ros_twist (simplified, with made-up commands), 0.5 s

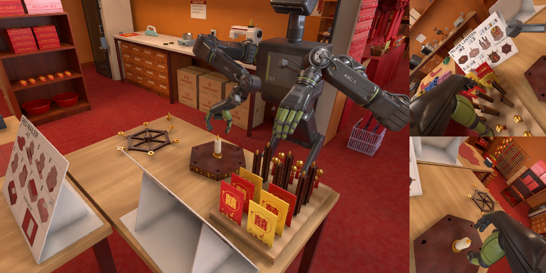R 469 -52 136, 1 0 -100, 37 -93 1, 53, tips 14 13 124, 24 81 126, 6 81 125, -10 40 64, -21 40 58. L 459 219 239, 0 0 -100, -100 0 0, 96, tips 15 12 123, 21 -106 124, 4 -106 125, -13 -107 122, -28 -104 102. Base. Camera 1169 530 626, -63 -59 -50, -68 73 0

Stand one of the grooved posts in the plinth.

right_twist: {linear: {x: 0.001, y: 0.000, z: 0.015}, angular: {x: 0.00, y: 0.00, z: 0.00}}
right_gripper: {position: 0.052}
right_thumb: {thumb_x: 0.001, thumb_y: 0.002, thumb_z: 0.000}
right_index: {index_x: 0.000, index_y: 0.000, index_z: 0.000}
right_middle: {middle_x: 0.000, middle_y: 0.000, middle_z: 0.000}
right_ring: {ring_x: 0.000, ring_y: -0.001, ring_z: 0.002}
right_little: {little_x: 0.000, little_y: -0.001, little_z: 0.002}
left_twist: {linear: {x: 0.001, y: 0.000, z: 0.000}, angular: {x: 0.00, y: 0.00, z: 0.00}}
left_gripper: {position: 0.096}
left_thumb: {thumb_x: 0.000, thumb_y: 0.000, thumb_z: 0.000}
left_index: {index_x: 0.000, index_y: 0.000, index_z: 0.000}
left_middle: {middle_x: 0.000, middle_y: 0.000, middle_z: 0.000}
left_ring: {ring_x: 0.000, ring_y: 0.000, ring_z: 0.000}
left_little: {little_x: 0.000, little_y: 0.000, little_z: 0.000}
cmd_vel: {linear: {x: 0.000, y: 0.000}, angular: {z: 0.000}}
